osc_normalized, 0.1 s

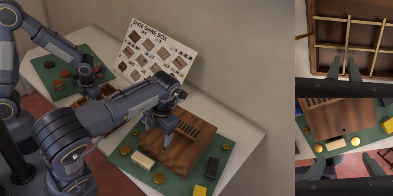R 332 -333 1124, 0 0 -100, -10 -100 0, 80. L 366 76 954, 1 0 -100, -3 -100 0, 17. Base. Camera -108 -627 1825, 55 44 -71, 66 -75 5

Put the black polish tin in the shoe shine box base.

[0.000, 0.000, 0.000, 0.000, 0.000, 0.000, -0.45, 0.022, 0.056, 0.102, 0.000, 0.000, -0.026, -0.04, 0.000, 0.000, 0.000]
